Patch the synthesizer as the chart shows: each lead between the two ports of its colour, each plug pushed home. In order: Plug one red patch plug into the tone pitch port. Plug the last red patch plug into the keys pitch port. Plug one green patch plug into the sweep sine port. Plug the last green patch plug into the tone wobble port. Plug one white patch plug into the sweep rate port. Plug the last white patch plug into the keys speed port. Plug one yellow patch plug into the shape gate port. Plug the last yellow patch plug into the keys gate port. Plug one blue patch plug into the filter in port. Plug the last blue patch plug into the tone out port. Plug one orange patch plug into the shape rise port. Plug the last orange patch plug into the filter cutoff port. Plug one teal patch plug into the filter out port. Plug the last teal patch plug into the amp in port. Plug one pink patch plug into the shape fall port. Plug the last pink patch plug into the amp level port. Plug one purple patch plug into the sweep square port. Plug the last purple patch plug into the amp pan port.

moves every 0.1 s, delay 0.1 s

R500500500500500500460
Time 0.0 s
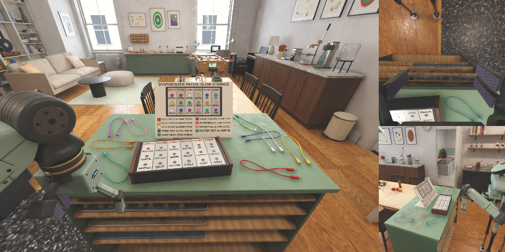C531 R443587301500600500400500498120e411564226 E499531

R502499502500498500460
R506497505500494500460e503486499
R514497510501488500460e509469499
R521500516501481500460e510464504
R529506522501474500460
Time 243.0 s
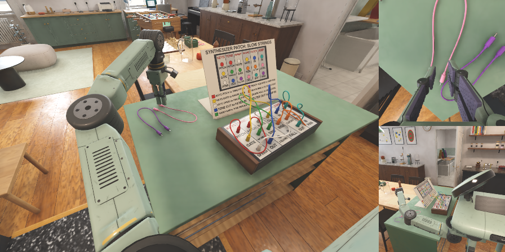C542 R467599406503600498471499404024e445559320 E474543

R487496523503518505500
R491496515502512504500
R495497507502506502500
hold
hold
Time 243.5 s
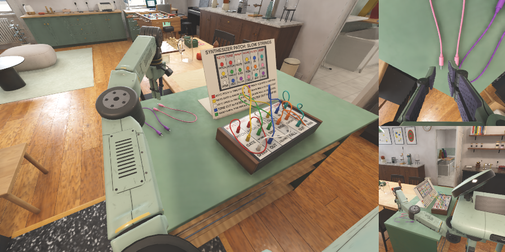C542 R462598415497600502449500414024e458557326 E474543

hold
hold
R504509498
R507518496
R508527496
R508530497
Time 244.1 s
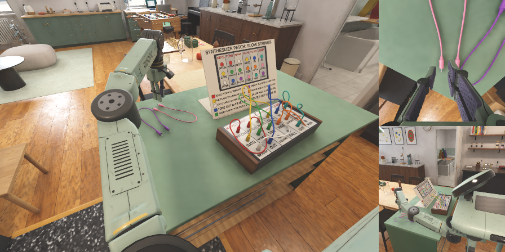C542 R463601414497600502449500414024e454559325 E474543

R505525497
R502515499
R500506500
hold
R500500500
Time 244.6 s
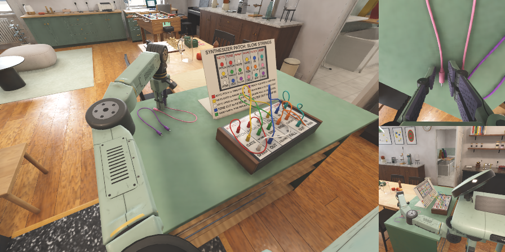C542 R465612413497600502449500414024e450564324 E474543

hold
R500500500500500500475
R500500500
hold
hold
hold
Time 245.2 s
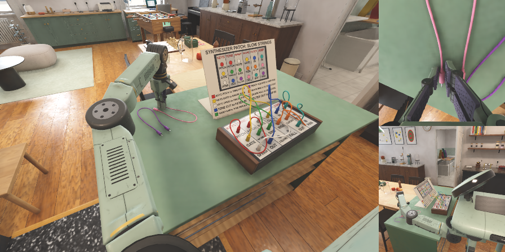C542 R465612413497600502449500414011e450564324 E474543

hold
hold
hold
R500499500
R501493499500499500500
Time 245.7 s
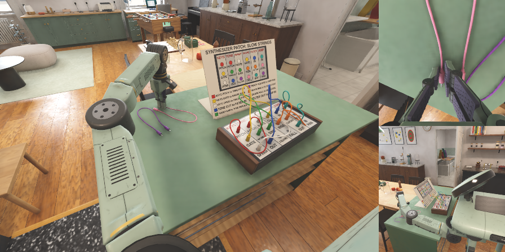C542 R465612413497600502449500414010e450564324 E474543

R503485497499498500500
R508474492499497498500
R513465486498495497500
R519458479498491496500
R526456472497489494500
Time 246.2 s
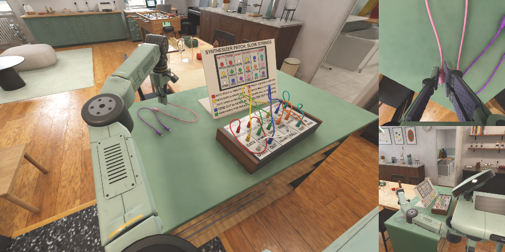C542 R468602410499600501453500412010e450559323 E474543

R529460466496487492500
R532463462496486491500
R533468459496487490500e481483481
R534472456496488490500e479483478
R534476453497489490500
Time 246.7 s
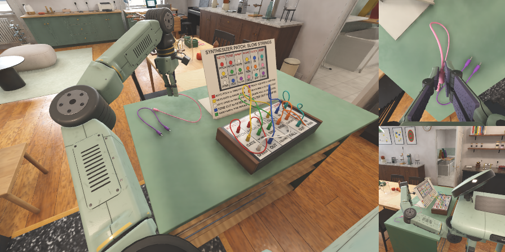C542 R484581391513599498475501403010e442550315 E474543

R533480452497491490500
R532483450497493489500
R533484448498493489500
R532486447498494489500
R532489447498495489500e482509484
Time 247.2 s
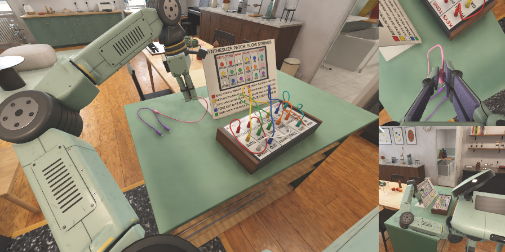C542 R502570365530595498491501400010e429547303 E474543

R534491447498496489500e484512487
R535492448499496489500
R538494449499495489500
R540496451499494489500
R543499456500493489500
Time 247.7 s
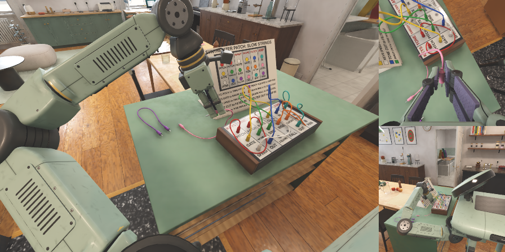C542 R520565337547588501501501400010e421550295 E474543

R547501460500492489500
R551503468501490489500
R554505477501487489500
R557507489502484489500e521482516
R559508500503482488500e532493534
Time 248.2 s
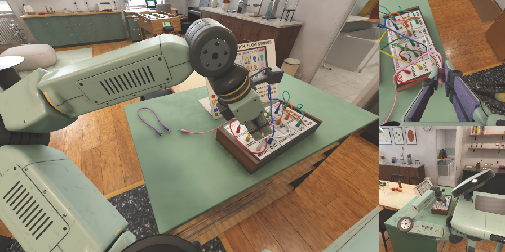C542 R545566318560579512519500402010e423542293 E474543

R559509513504480488500e542498543
R555508524505478489500e551500545
R551507532506476490500e558507547
R546508539507473490500e565517548
R541510546508471491500e569522543
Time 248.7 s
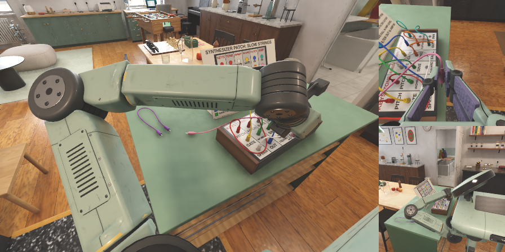C542 R575571326563566541554500416010e447541314 E474543

R535513549508470492500e568514531
R527518548508471494500e562518524
R519522542508475495500e553517516
R513526532506481497500e540514510
R508524521504487498500
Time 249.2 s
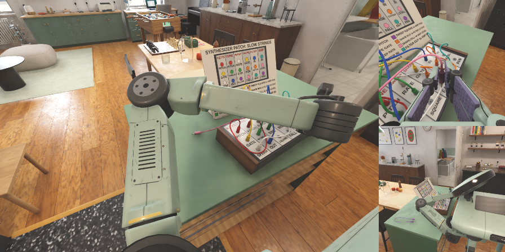C542 R591580350541552575588500452010e479551330 E474543

R504519511502493499500
R502514505501497500500
R501507502
hold
hold
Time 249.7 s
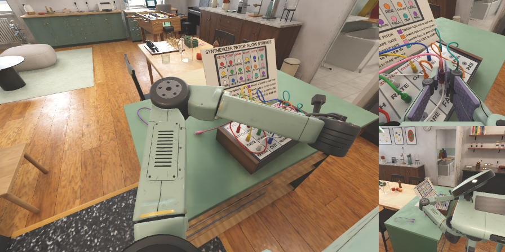C542 R593588356532548582593500464010e488554332 E474543

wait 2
R497503497
R494506495
R495507496
R499507498
R505504498
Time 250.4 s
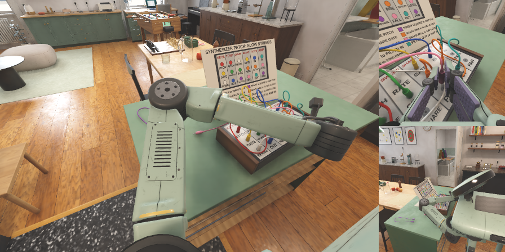C542 R592590355532548582593500464010e486555332 E474543

R510502495
R512500493
R513500493
R513500493500500499500
R511500495
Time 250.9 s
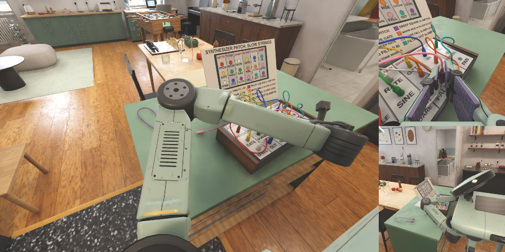C542 R597591352532548582593500464010e492555332 E474543

R505497498
R497494502
R487493510
R482494516
R487496513
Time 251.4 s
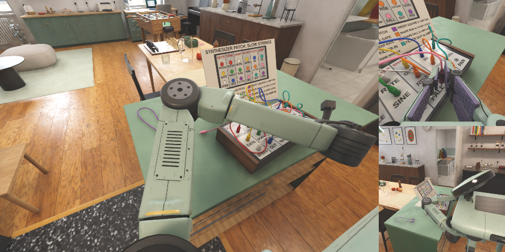C542 R597589352532548582593500464010e492555332 E474543

hold
hold
R500500500
R499501500
R498504497
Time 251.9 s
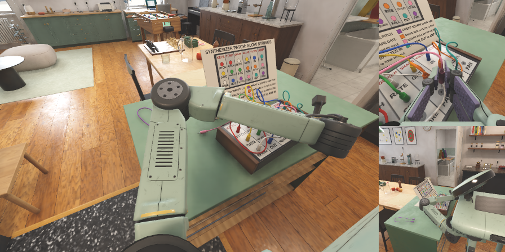C542 R594588356532548582593500464010e488555332 E474543

R498508495
R499509496
R500508499
R500507500
R499506499
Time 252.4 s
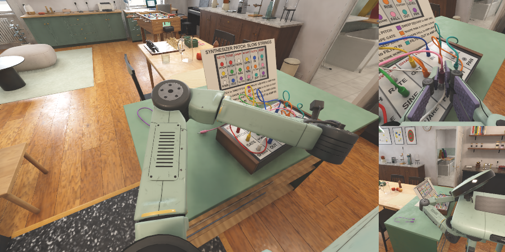C542 R593592354532548582593500464010e488556332 E474543

R498506497
R498505495
R497505493
R497504492
R497505492
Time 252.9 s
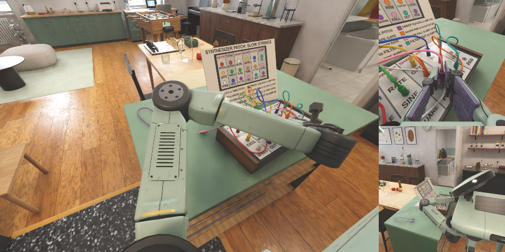C542 R593592354532545583593499464010e488557332 E474543

R497506493
R498506496
R499505499497500502500
R500505500493500503500
R500504500489500505500e499498500
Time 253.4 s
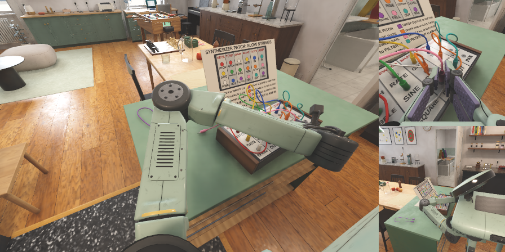C542 R592592352532547582593499464010e488557333 E474543

R500504500486500505500e500497499
R500504500486500505500
R500503500486500505500
R500503500487500505500
hold
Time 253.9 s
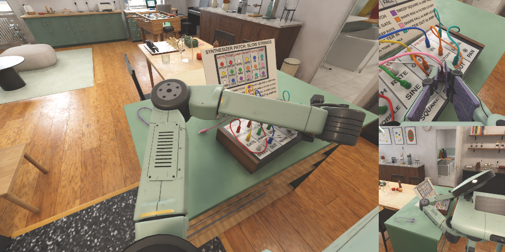C542 R592592352527565571593499464010e488556332 E474543

R500503499497501502500
R500503499498501501500
hold
hold
R499507498
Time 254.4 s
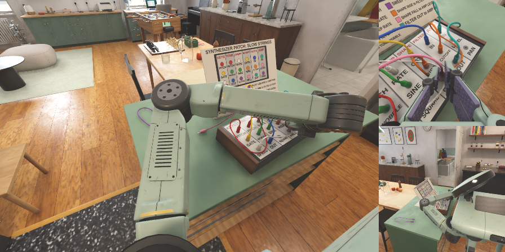C542 R592592353526570566593499464010e489556332 E474543

R499510498
R499512498
R500511499
R500510499
hold
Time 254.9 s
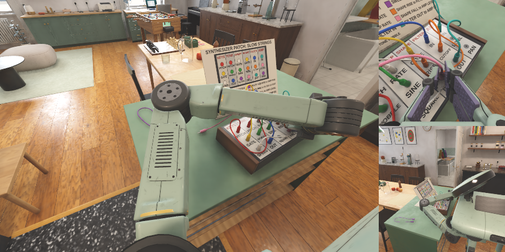C542 R592594352526570567593499464010e489557333 E474543

R500506499
R500502499
R500501499
R500501499499500501500
hold
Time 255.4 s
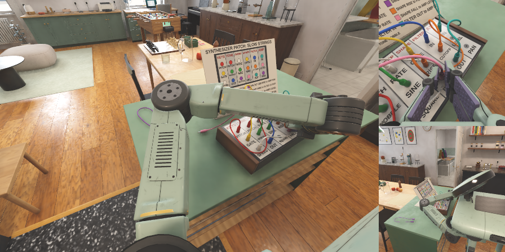C542 R592593352526570566593499464010e489556332 E474543

hold
R500500500500500500500
hold
hold
hold
R500500500500500500514
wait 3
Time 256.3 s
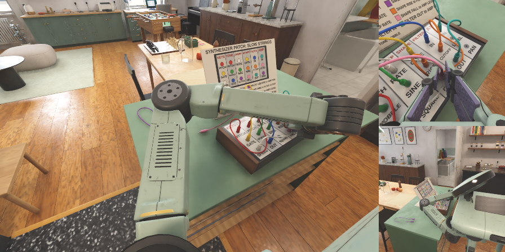C542 R592593352526570566593499464015e489556332 E474543

hold
hold
R499499499
R498495495499500501500
R497488491498500501500
R495477485497500501500
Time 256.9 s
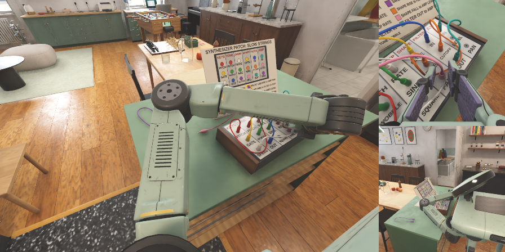C542 R592593351525571566593500464024e489556332 E474543

R491468480495500502500
R487459475492501503500
R482456471488502505500
R476460467485503507500
R469468463484506508500e491491496
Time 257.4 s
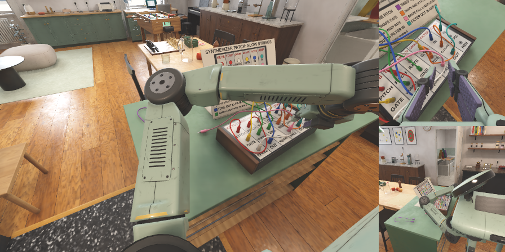C542 R586575340523579556593499463024e487547329 E474543

R460477462483508508500e481494496
R453487465483510509500e469491492
R448493469485512509500e457488487
R444497476487513509500e452495487
R440500486488514508500e447500484
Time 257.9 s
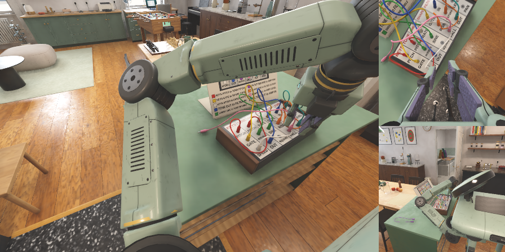C542 R564564322517594529586500448024e474541325 E474543

R438503497490515508500e444505481
R439505507492516507500e445507477
R441507516493518506500e447502470
R446509526494519506500e454499469
R453511536496519506500e468500476
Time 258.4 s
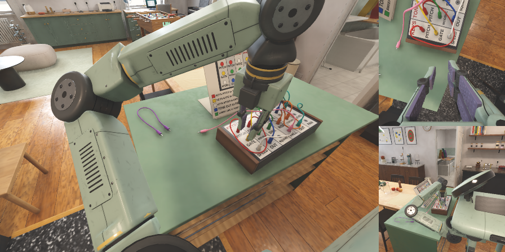C542 R533565321510599510567500426024e445543314 E474543

R461514544497520506500e481501485
R470517550497520505500e494504497
R479521554498521505500e503501503
R486527555499521505500e510503510
R493533550500519505500e513511516
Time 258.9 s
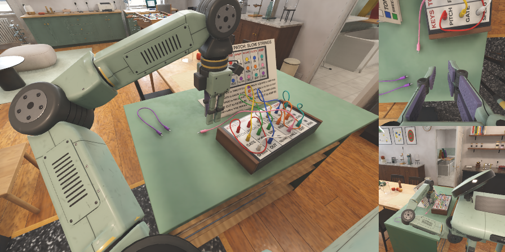C542 R514573345503600500536499407024e436545308 E474543

R498538542500516504500
R501540533501513503500e510513513
R502536522501509502500e506502505
R501526512501505501500
R501517506
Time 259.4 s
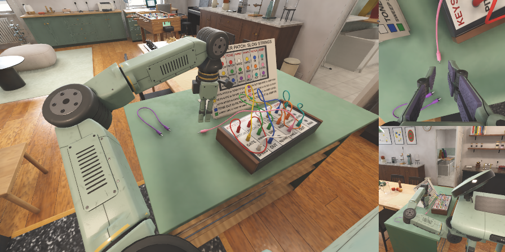C542 R512592364497600499509499400024e442550315 E474543

R501509503
R501502501501500500500
hold
hold
R503505500500498500500
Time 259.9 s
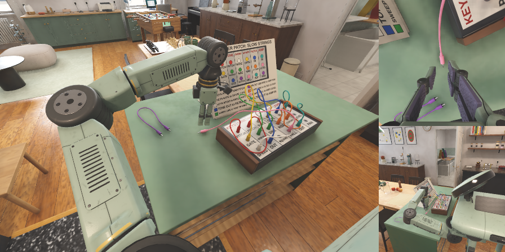C542 R513596366496600500507500400024e442551316 E474543

R506511501500495500500
R510519502500492500500
R511523502501490500500
R508523501501492500500
R504520500
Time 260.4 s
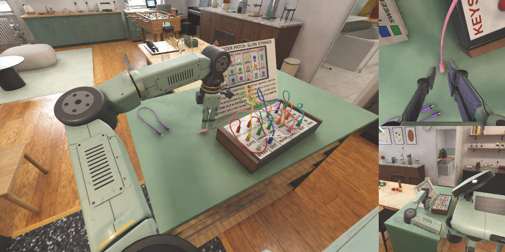C542 R516603367496600499518500402024e444553318 E474543

R501515500
R500510500
R500505500
R500501500500499500500
hold
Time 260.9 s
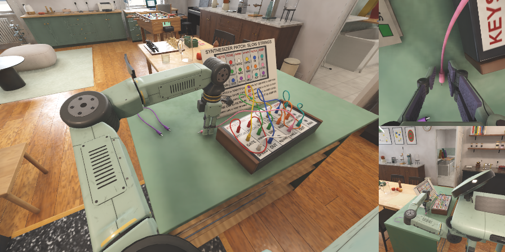C542 R517611367496600500521501402024e443556318 E474543

hold
R500500500500500500475
hold
hold
hold
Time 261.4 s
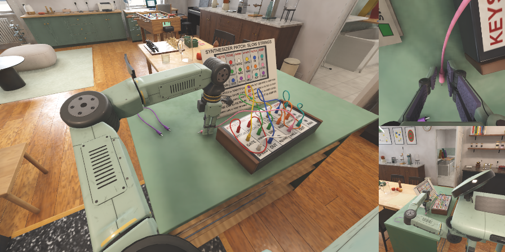C542 R517611367496600500522501402016e444556319 E474543

hold
hold
hold
hold
R500499500
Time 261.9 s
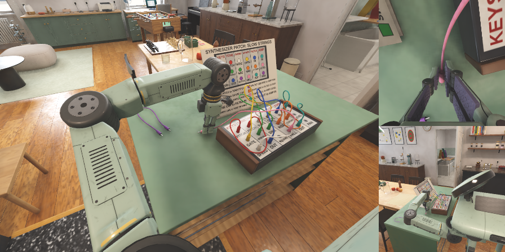C542 R517611367496600500522501402011e443556319 E474543

R500493499
R500485496500500499500
R500475491500501498500
R500466484500501497500
R502459475501501496500
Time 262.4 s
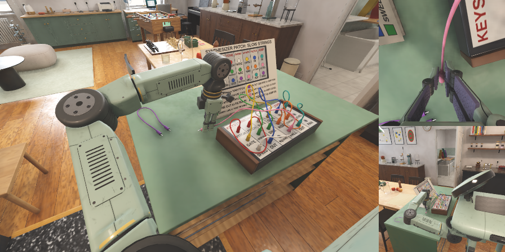C542 R517605365498600500522500402010e443553317 E474543

R503457466501501495500
R506461459500501494500
R510464455500501492500
R518470455501501492500
R526474455501501492500
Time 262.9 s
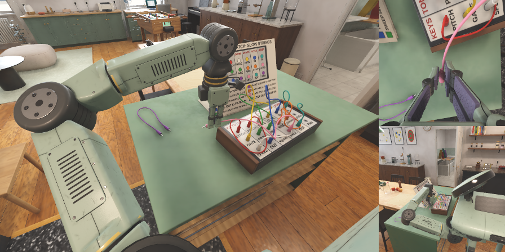C542 R520583346508600503520501402010e435545308 E474543

R534477457500500491500
R540479461500500491500e511494507
R546482466501500491500e521503520
R550484473501499491500e528503524
R555485481501498490500e536505527
